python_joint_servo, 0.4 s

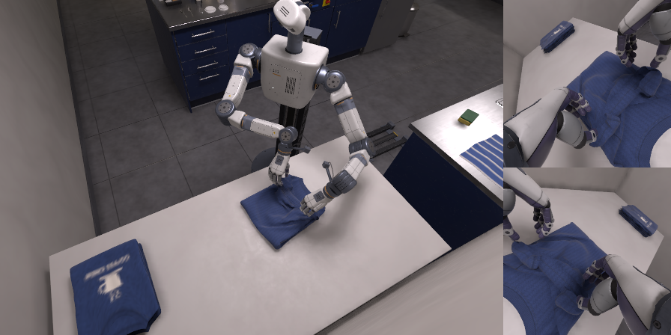R joints 72 -5 -86 87 40 -91 102, 495 184 112, -7 20 -98, 98 -14 -10, 35, tips 15 22 124, 21 72 125, 4 72 125, -13 73 121, -27 75 109. L joints 36 44 -14 86 70 -89 -27, 566 345 113, -16 -2 -99, -74 67 10, 36, tips 15 -21 124, 21 -72 126, 4 -72 125, -12 -73 122, -27 -74 109. Torso joints 691. Base. Camera 1190 385 1183, -52 -28 -81, -47 88 0
right.servo_j([1.260, -0.093, -1.493, 1.520, 0.692, -1.581, 1.773])
right.gripper.move(0.035)
right.move_thumb(0.015, 0.022, 0.124)
right.move_index(0.021, 0.072, 0.125)
right.move_middle(0.004, 0.072, 0.125)
right.move_ring(-0.013, 0.073, 0.121)
right.move_little(-0.027, 0.075, 0.109)
left.servo_j([0.622, 0.770, -0.245, 1.509, 1.226, -1.557, -0.471])
left.gripper.move(0.036)
left.move_thumb(0.015, -0.021, 0.124)
left.move_index(0.021, -0.072, 0.126)
left.move_middle(0.004, -0.072, 0.125)
left.move_ring(-0.012, -0.073, 0.122)
left.move_little(-0.027, -0.074, 0.109)
torso.move(0.691)
base.move(0.000, 0.000, 0.000)

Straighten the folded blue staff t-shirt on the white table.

right.servo_j([1.273, -0.099, -1.504, 1.336, 0.912, -1.430, 1.622])
right.gripper.move(0.034)
right.move_thumb(0.016, 0.022, 0.124)
right.move_index(0.021, 0.071, 0.125)
right.move_ring(-0.013, 0.072, 0.121)
right.move_little(-0.027, 0.074, 0.109)
left.servo_j([0.743, 0.698, -0.402, 1.360, 1.135, -1.654, -0.490])
left.gripper.move(0.034)
left.move_thumb(0.015, -0.022, 0.124)
left.move_index(0.021, -0.071, 0.126)
left.move_ring(-0.012, -0.072, 0.122)
